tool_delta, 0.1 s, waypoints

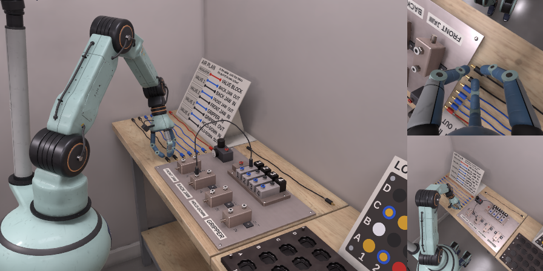R -151 729 1345, 17 93 -33, -41 37 83, 24, tips 0 -20 147, 17 10 147, -17 10 147. Camera 755, -1 44 90, 100 2 0

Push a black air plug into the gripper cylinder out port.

R502502508500500500501t500500500i500500500m500500500
